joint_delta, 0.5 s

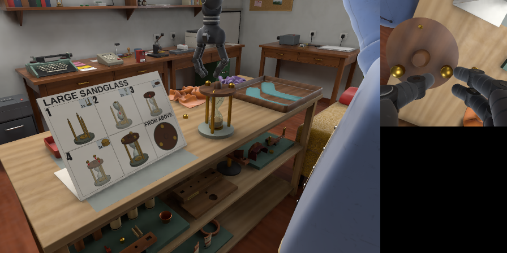R joints 145 32 -126 111 -72 41 139, 677 -189 244, 0 0 -100, 93 36 0, 28, tips 0 -26 177, 15 24 178, -15 24 178. Torso joints 439. Base. Camera 24 578 493, 64 -64 -44, -71 -70 -1

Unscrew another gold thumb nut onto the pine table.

R496501499503504496511492t500504499i500497499m500498499 B500500500
